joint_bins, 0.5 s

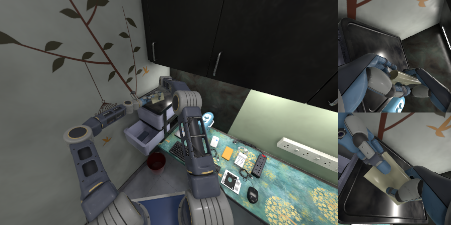R joints 0 53 14 54 -3 38 -13, 920 -29 485, -1 0 -100, 94 33 -1, 0, tips 14 37 103, 18 47 105, 3 46 104, -11 43 103. L joints 41 82 78 78 2 9 38, 913 21 515, 23 -96 15, -84 -12 52, 31, tips 13 -9 105, 13 -69 105, 5 -36 63, -8 -34 55. Torso joints 759. Camera 147 -11 999, 75 -10 -65, -13 -99 0

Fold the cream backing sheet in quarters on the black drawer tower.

128 128 128 128 128 128 128 1 128 128 128 128 128 128 128 128 128 128 128 128 128 128 128 128 128 128 128 56 128 123 128 128 134 128 128 128 128 128 128 128 128
